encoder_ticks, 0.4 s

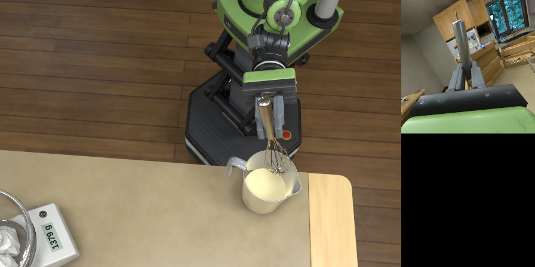R joints -72 32 -40 126 -11 -73 -155, 417 374 356, 71 68 18, 70 -67 -25, 19. Torso joints 296. Camera 708 534 1002, -27 -32 -91, -76 65 0
1229,2408,1594,3481,1927,1212,286,19,296

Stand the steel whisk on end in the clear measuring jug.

1213,2409,1577,3480,1939,1217,305,0,273
